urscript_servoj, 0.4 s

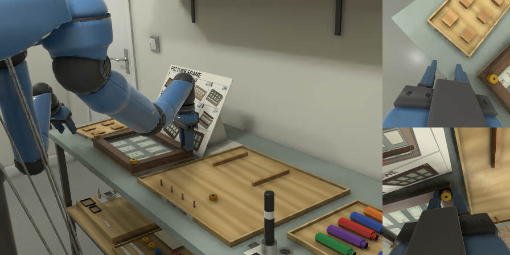R joints -31 49 52 0 -102 46, 611 100 904, -1 0 -100, -27 -96 0, 32. L joints 55 6 118 14 -92 -20, 393 576 915, 49 29 -82, 51 -86 0, 46. Torso joints 643. Base. Camera -360 -1065 1470, 62 72 -31, 75 -66 -5
servoj([-0.5353, 0.8639, 0.9104, 0.0019, -1.7794, 0.8091]) # right
rq_move(167) # right
servoj([0.9664, 0.1090, 2.0636, 0.2396, -1.6108, -0.3560]) # left
rq_move(130) # left
set_torso([0.643])
set_base([0.000, 0.000, 0.0000])

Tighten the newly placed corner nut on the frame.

servoj([-0.5351, 0.8622, 0.9126, 0.0020, -1.7799, 0.8079]) # right
rq_move(254) # right
servoj([0.9662, 0.1086, 2.0646, 0.2392, -1.6110, -0.3559]) # left
set_base([0.000, 0.000, 0.0002])
